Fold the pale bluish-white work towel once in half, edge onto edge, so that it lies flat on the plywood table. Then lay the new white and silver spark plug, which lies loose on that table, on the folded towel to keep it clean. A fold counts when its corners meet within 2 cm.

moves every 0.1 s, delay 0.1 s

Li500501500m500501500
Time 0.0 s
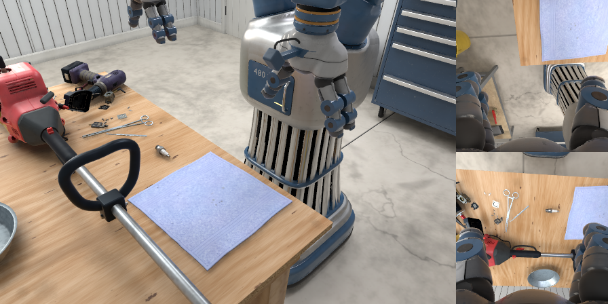C536 R451564462500600500567500425114t500428616i515570617m485570617e486475522 L527567373500600500433500574115t500572616i515429617m485429617e568482432

R503502499500502500500t500505500i500494500m500494500 L500502502500502500500t500495500i500506500m500506500
R506507496500506500500t500511500i500488500m500488500 L500507504500506500500t500488500i500512500m500512500
R511513491500510500500t500511500i500489500m500489500 L501513506500510500500t500488500i500511500m500511500
R515519487500514500500t500510499i500490499m500490499 L500518508500514500500t500490499i500511499m500511499
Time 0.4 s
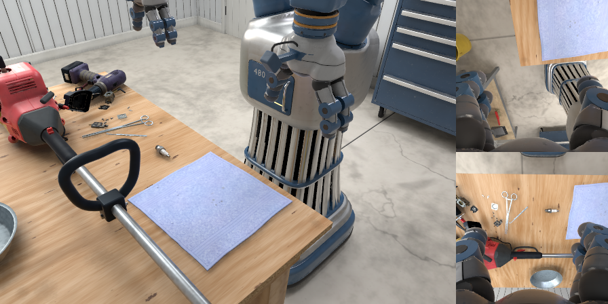C536 R454567460500600500560500420100t500437617i515560618m485560618e486476520 L527570375500600500440500580100t500562617i515440618m485440618e569483431

R517522486500517500500t500510499i500490499m500490499 L500521509500517500500t500490499i500511499m500511499
R518523486500518500500t500511500i500489500m500489500 L500521510500518500500t500489500i500511500m500511500
R519523486500518500500t500511500i500488500m500488500 L500522511500518500500t500488500i500512500m500512500
R519523486500518500500t500512500i500488500m500488500 L500522511500519500500t500488500i500512500m500512500
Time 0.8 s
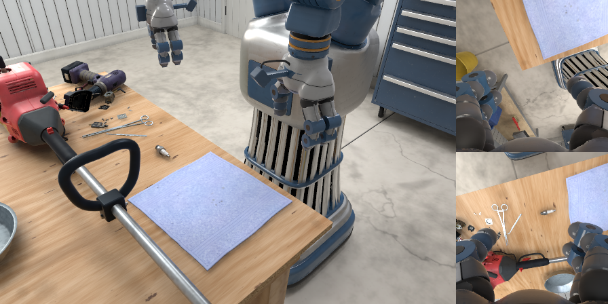C536 R461578454500600500536500407077t500449616i515549618m485549618e490480511 L527580379500600500464500593076t500551616i515452617m485452617e569484430

R519523485499518500500t500511500i500488500m500488500 L500522510500519500500t500488500i500512500m500512500
R519523485499518500500t500511500i500488500m500488500 L500522510500518500500t500488500i500512500m500512500
R519523485500518500500t500512500i500488500m500488500 L500522511500518500500t500488500i500512500m500512500
R519523485500518500500t500512500i500488500m500488500 L500522511500518501500t500488500i500512500m500512500
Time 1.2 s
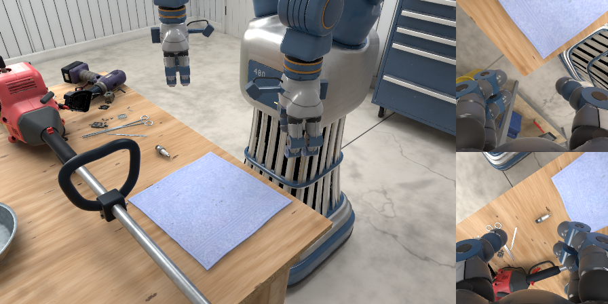C536 R470588447500600500508500400051t500462616i515536618m485536618e494485501 L527590384501600500492500600050t500537616i515465618m485465618e568487428

R518523485500518500500t500503499i500497499m500497499 L500521510500518501500t500496499i500503499m500503499
R518523485500518501500t500511496i500491497m500491497 L500521510500518500500t500489496i500509497m500509497
R518523486500518501500t500505500i500496500m500496500 L500521510500518500500t500497500i500502500m500502500
R517522486499518500500t500507498i500494499m500494499 L500520509500518500500t500492497i500507498m500507498
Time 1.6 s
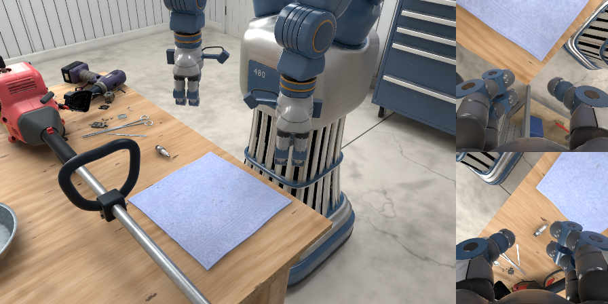C536 R479600439500600501477501403032t500472615i515527617m485527617e500492492 L527601389500600500524500597032t500527615i515473616m485473616e567490425

R516521488499518500500t500512495i500489496m500490496 L500518508500518500500t500501501i500500501m500500501
R515520489500518500500t500501500i500499500m500499500 L500517508500518500500t500497500i500502500m500502500
R514521489500518500500t500505499i500496499m500496499 L500520508500518500500t500491497i500507498m500507498
R514525489499517500500t500494503i500505502m500504502 L500525508500517500500t500499500i500501500m500501500
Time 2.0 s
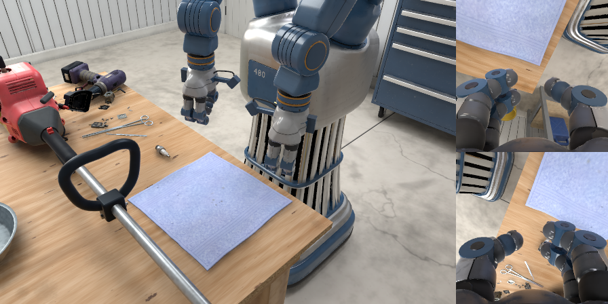C536 R484609434500600500453500412023t500477613i515523615m485523615e506500485 L527608392500600500547500588026t500524614i515476616m485476616e566495422

R512529491499517500500i500504502m500504502 L500530508500517500500t500504502i500498501m500498501
R508532494500517500500 L500533505500517500500
R504528497500514500500 L500529503500513501500
R501519499499509500500 L500520501499509501500
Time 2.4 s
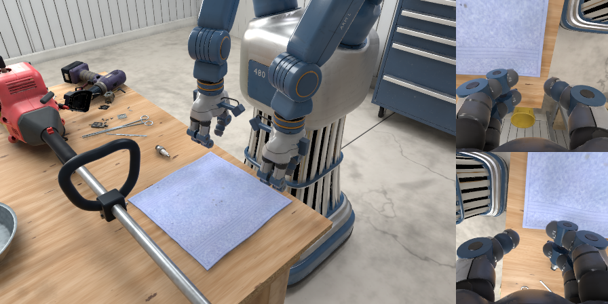C536 R488622431500600500433500426031t500473615i515526617m485526617e509510479 L527622394500600501567500575030t500527616i515474617m485474617e562503418

R500509501499505500500 L500509500499505500500
R500503501 L500502501500502500500
hold
L501500500
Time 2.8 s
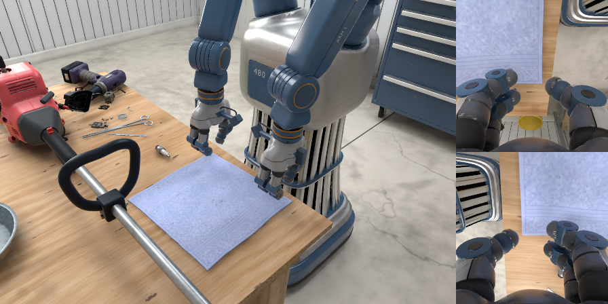C536 R488625431500600500430500429031t500472615i515526617m485526617e509512478 L527625394500600500570500571031t500528616i515474617m485474617e562505418

hold
R501503501 L501504500
R501510501 L501510500
R501514501501500500500 L502513500e498510496
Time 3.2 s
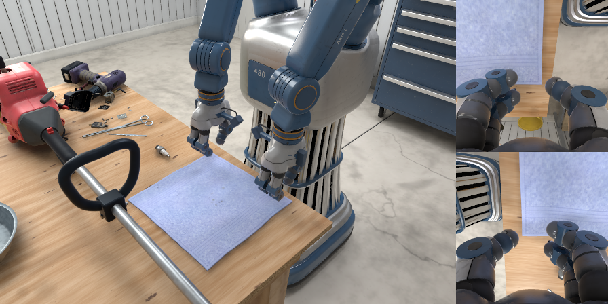C536 R488628432500600500430500429031t500472615i515526617m485526617e509513478 L527628394500600500570500571031t500528616i515474617m485474617e561507417

R501513501 L502513501e498510496
R500511501 L501512501e495509498
R500510500 L500510500e496509498
R500507501 L499506500e498507498
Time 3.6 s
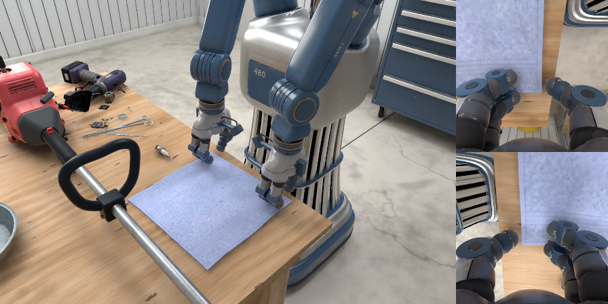C536 R488632432500600501430500429031t500472615i515526617m485526617e509518476 L527632394500600500570500571031t500528616i515474617m485474617e560511416

L500503501e499503499
Le499500500
hold
R500501500
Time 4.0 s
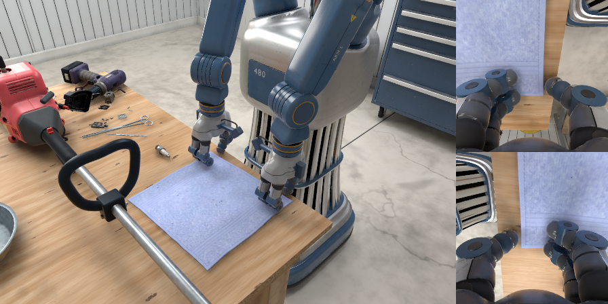C536 R488633432500600500430500429031t500472615i515526617m485526617e509518476 L527633394500600500570500571031t500528616i515474617m485474617e560512415

Lm500499501
L500501500t500499500
R500501500t500504500i500495500m500495500 Lt500495500i500504501m500504501
Li500504500m500504500
Rt500504500i500495500m500495500 L501502500500500499500t500494500i500505500m500505500
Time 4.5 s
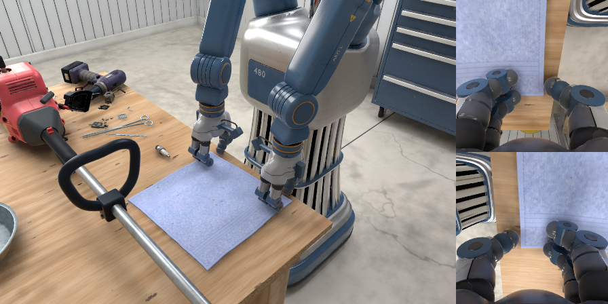C536 R488633432500600500430500429026t500475615i515524617m485524617e509518476 L527633394499600500570501571026t500525616i515476618m485476618e560512416

Rt500504500i500495500m500495500 L501502501t500495500i500505500m500505500
Rt500504500i500496500m500496500 Lt500499500i500501500m500501500
Rt500501500i500499500m500499500 Lt500493497i500505498m500505498
Rt500506498i500494498m500495498 Lt500488494i500510496m500510496
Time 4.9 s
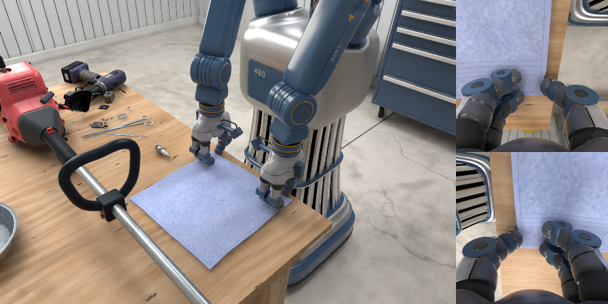C536 R488633432500600500430500429019t500478616i515520617m485520617e509518476 L527633394500600499570500571018t500520616i515479617m485480617e559512416

Rt500511494i500490495m500490495 Lt500487492i500511495m500510495
R501501501t500513493i500489494m500489494 L501501500t500492495i500508497
R501501500t500509495i500492496m500492496 L500501500t500497499i500503499m500503499
R500501500t500503499i500497499m500497499 L500501500t500502502i500499501m500499501
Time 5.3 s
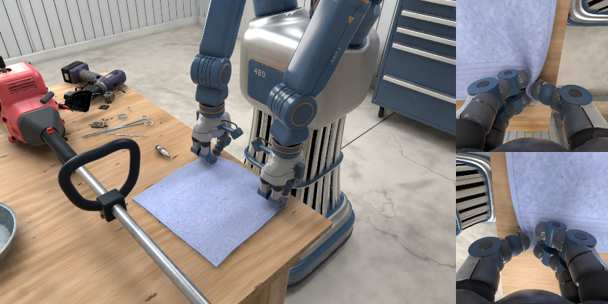C536 R489633432500600500430500429000t500489610i515510613m485511613e509519476 L527634394500600500570500571000t500510610i515488614m485488613e559512416

Rt500491506i500508505m500508505 Lt500503503i500498502m500498502
Ri500509505 Lt500504503i500497502m500497502
hold
Rt500494503i500506502m500505502 L500500500t500501501m500498501
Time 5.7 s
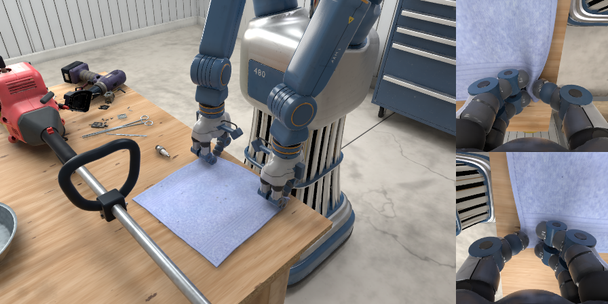C536 R488633432500600500430500429009t500484614i515515616m485515616e508519476 L527634394500600500570500571003t500513613i515487614m485487614e559512416

Rt500495502i500505502m500505502 Li500498501m500499501
Rt500495502i500505502
Rt500495502 Lm500499501
Rt500500501i500503502m500503502 Lt500501501i500498502m500498502
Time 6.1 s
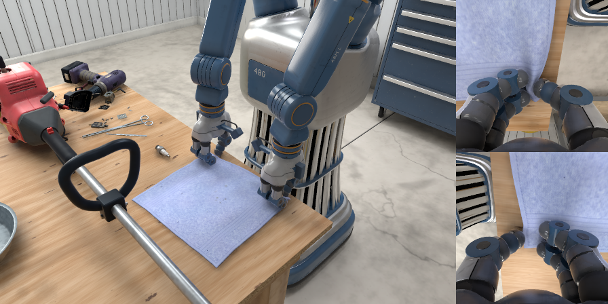C536 R488633432500600500430500429015t500479616i515517617m485517617e508519476 L527634394500600500570500571004t500513613i515487615m485487615e559512416

R503496503t500505500i500497501m500497501 L502495503t500497499i500501500m500501500
R507489507t500506500 L506487506t500492495i500505497m500505497
R510482510t500506499i500494500m500494500 L510481509t500490493i500508495m500508495
R513478513t500506499i500493502m500493502 L513478513t500492495i500507496m500507496
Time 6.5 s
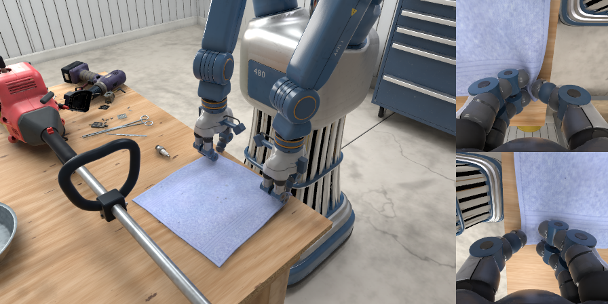C536 R492628435500600500430500429007t500485616i515515618m485514618e510513478 L530628397500600500570500571000t500508611i515489613m485489614e561507417

R515474516t500506500i500493502m500493502 L515474516t500495497i500505498
R517470518t500505500i500493500m500493500 L517470518
R506469506t500505500i500493498m500493498 L507469507
R490472490t500503498i500495498m500495498 L491471490t500494496i500505497m500506497
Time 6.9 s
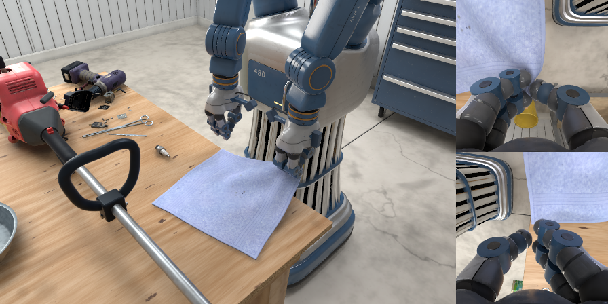C536 R496616440500600500430500429000t500490616i515509620m485509620e514500483 L535616402500600499570500571000t500509611i515490614m485489614e566494423

R478481478t500507495i500492496m500492496 L478481477
R473491472t500511491i500488493m500488493 L473491472
R476497476t500511491i500488493m500488493 L477496476
R483499483t500507496i500493496m500494497 L483498483
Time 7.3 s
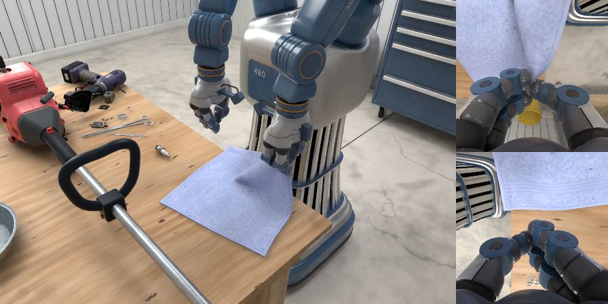C536 R486611429500600501430501429000t500494613i516503617m484502617e509504481 L525611392501600500570500571000t500508611i516490614m485490614e565497421

R491499491t500502500i499499499m501500500 L490499491
Rt500498503i499502501m502504502
Rt500498502i499503501m501504502
Rt500500501i499500500m501501501
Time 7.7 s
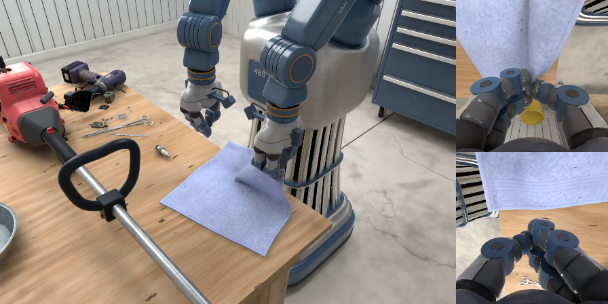C536 R484611427500600500430500429000t500494615i516506618m483504618e508506481 L522610389500600500570500571000t500508611i516490614m485490614e564499420

hold
Rm502500500 L500500500
Rm502500500
Rt500499501
R500500500
Rt500499500i499498499 L501500501
Rt500495501i499502501m502503501 L506503504500498500500
Rt500486502i499512502m502513502 L513507508500495500500
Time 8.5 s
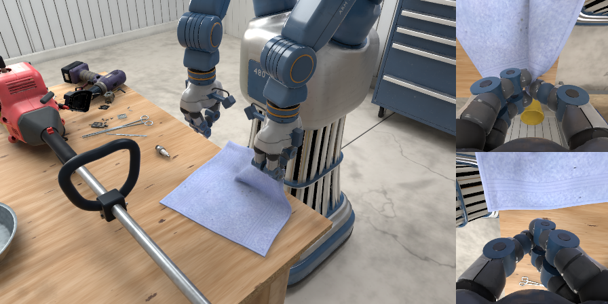C536 R484611427500600500430500429000t500494615i516506618m483505618e508506481 L523611390500600500570500572000t500508611i516490614m485490614e564498420

Rt500479502i499519500m502520500 L519511513500492500500
Ri499519499m501519499 L523513516500491500500
Rt500488500m500515499 L522515516500491500500
Ri500509499m500509499 L519517515500492501500
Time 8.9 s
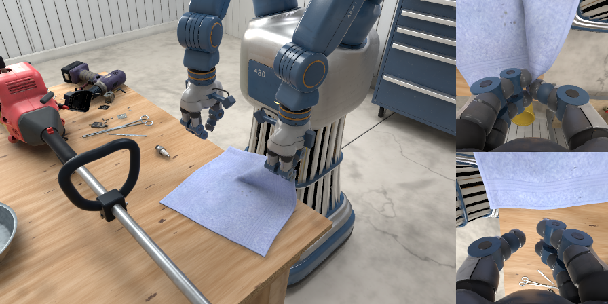C536 R484611427500600500430500429021t500476617i515520618m485520618e508506481 L531616395501600500561500579000t500508611i516491614m485490614e565497421

L516518514500495500500
L513518512
L509518510
L507519510
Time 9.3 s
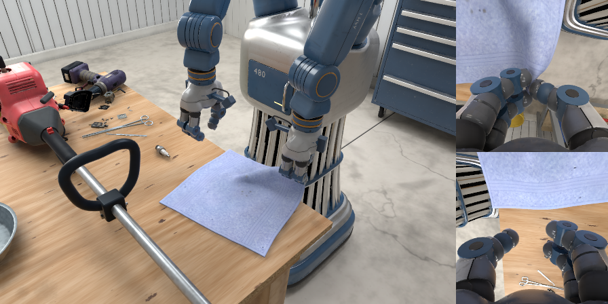C536 R484611427500600500430500429031t500472616i515526618m485526617e508506481 L538624401500600500556500583000t500508611i516491613m485490614e562500420

L506517509
L505514507
L503508504t500499499i499500500m500501499
Lt500510503i499491503m500492502
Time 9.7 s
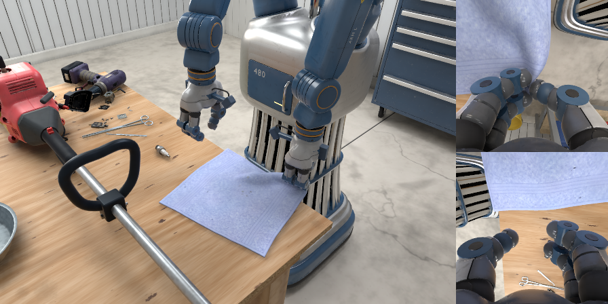C536 R484611427500600500430500429031t500472616i515526618m485526617e508506481 L540631404500600500556500583000t500508611i516491614m485490614e558504420

L500500501t500518504i499484504m500485503
Lt500519504i499484503m500485503
Lt500513502
hold
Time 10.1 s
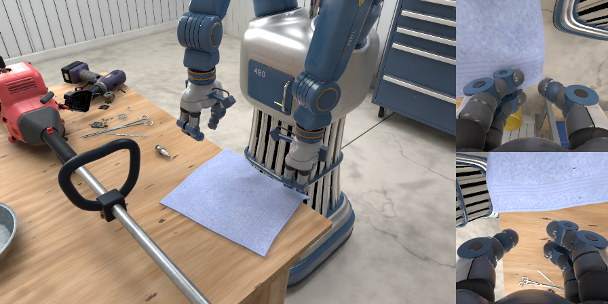C536 R484611427500600500430500429031t500472616i515526618m485526617e508506481 L540632405500600500556500583024t500524615i515478617m485478617e558504420

hold
L500498500
R503504500500498500500 L500492500
R505509500500497500500 L500485500
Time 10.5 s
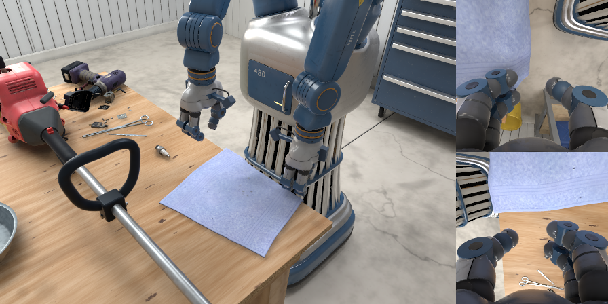C536 R484611427500600500430500429031t500472616i515526618m485526617e508507480 L540631405500600500556500583032t500528616i515474617m485474617e559502420

R506513499500496500500 L497480495
R507514499500494500500 L492479489
R508515499500494500500 L485486479e513501495
R508515499499494500500 L479494470
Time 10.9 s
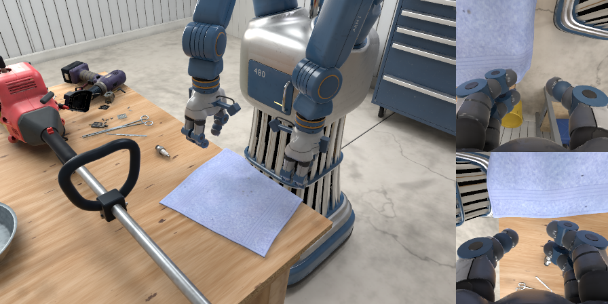C536 R487617427500600501436501423031t500472616i515526618m485526617e509511479 L537623401500600500556500583032t500528616i515473617m485474617e564499420

R508516499499494500500 L479500469
R508516499500495500500 L480503473
R506512499500496500500 L488507484
R505509500500497500500 L495510493
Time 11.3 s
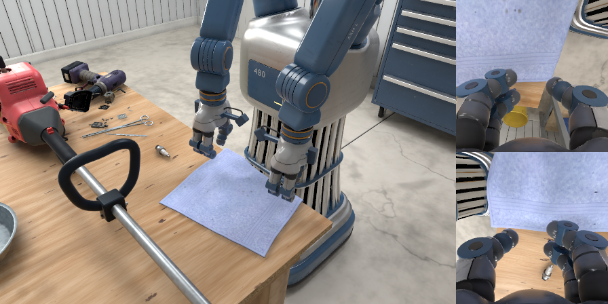C536 R490624426500600500442500418031t500472616i515526618m485526617e509515477 L528623388500600500556500583032t500528616i515473617m485474617e563507416

R503505500500498500500 L499508498
hold
hold
hold
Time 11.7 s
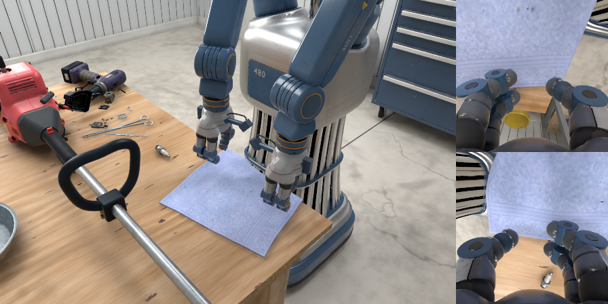C536 R491626426500600500444500417031t500472616i515526618m485526617e509516477 L528626387500600500556500583032t500528616i515473617m485474617e562508416

hold
hold
hold
hold
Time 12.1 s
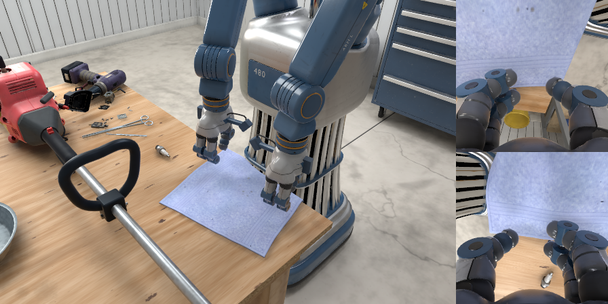C536 R491626426500600500444500417031t500472616i515526618m485526617e509516477 L528626387500600500556500583032t500528616i515473617m485474617e562508416

hold
hold
R501504500 L500504500
R502509500 L500509501
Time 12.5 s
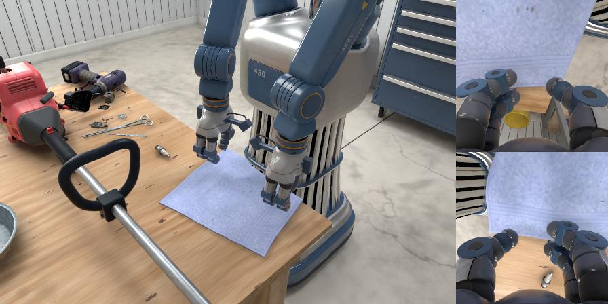C536 R491627426500600500444500417031t500472616i515526618m485526617e509517476 L528627387500600500556500583032t500528616i515473617m485474617e562509416

R502512499 L500512501
R501511499 L500511500500499501500
R501510500 L501510500
R501509499499500500500 L500509500
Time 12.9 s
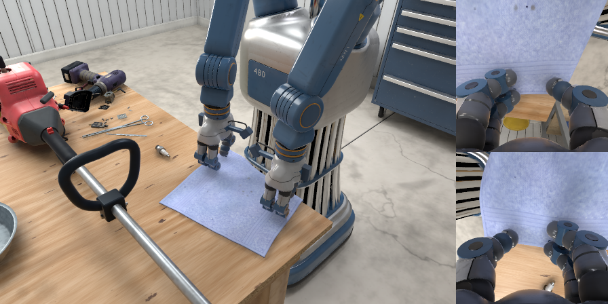C536 R492632426500600500444500417031t500472616i515526618m485526617e509521475 L528632388500600500555500583032t500528616i515473617m485474617e561513415

R498505498499502500500 L494505497500502500500
R494501498500503500500 L488501494500504500500
R492502498500504500500 L485501492500505500500
R491501497500505500500 L484501492500505500500
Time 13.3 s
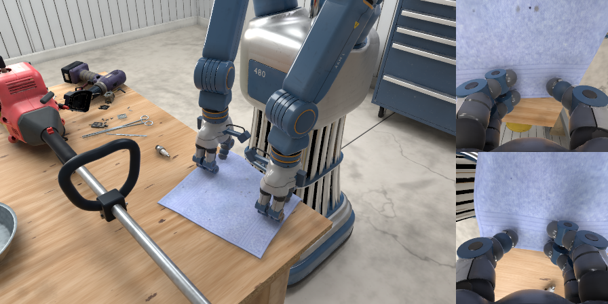C536 R490633424500600500441500419032t500472616i515526617m485526617e508523475 L524633385500600500559500581032t500528615i515473617m485474617e559516414

R490501498500505500500t500500499 L483501493500505500500
R490501497500505500500 L483501492499505500500t500499501
R490501497500505501500 L483501492499505500500
R491501497500505501500 L484501492500505501500i500500501m501499501
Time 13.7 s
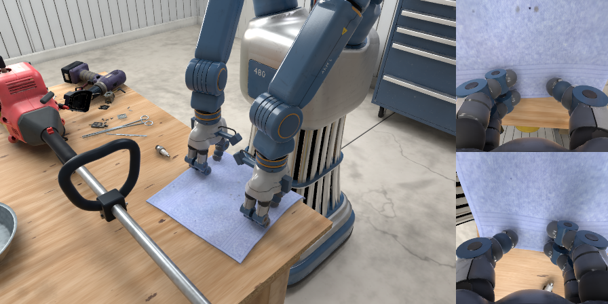C536 R486633423500600500435500424031t500472615i516526617m485526617e507525475 L517633382500600500565500576032t500528616i515474617m484474617e556520414

R491501497500505500500 L484501491500505501500
R491500497499505500500 L484501491500505500500m500499500
R491501498500505500500i499501500 L484502493500505500500
R493500498500504500500t500500501m499501501 L487500494499504501500
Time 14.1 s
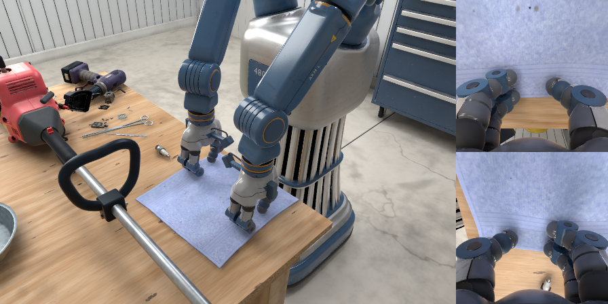C536 R482633422500600500429500429031t500472615i515526617m485526617e505527475 L510633378500600500571500571031t500528616i515474618m485474617e553526414

R496495499 L493492496
R499489500500501500500 L498484499
R502483502 L506480507500500500500t500500499
R505480505 L515481515
